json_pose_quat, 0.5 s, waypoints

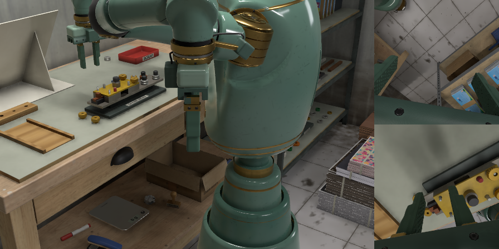R 509 -124 157, 0 1 -100, -79 -61 -1, 35. L 185 577 276, 0 0 -100, 0 100 0, 110. Base. Camera 181 1317 638, 2 -90 -43, -100 -1 -1
{"right": {"position": [0.509, -0.124, 0.157], "rotation": [0.003, -0.898, 0.439, 0.000], "gripper": 0.035}, "left": {"position": [0.185, 0.577, 0.276], "rotation": [0.000, 0.000, -1.000, 0.000], "gripper": 0.110}, "base": [0.000, 0.000, 0.000]}

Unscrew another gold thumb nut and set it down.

{"right": {"position": [0.433, -0.174, 0.132], "rotation": [0.001, -0.552, 0.834, 0.000]}, "left": {"position": [0.184, 0.578, 0.276]}}
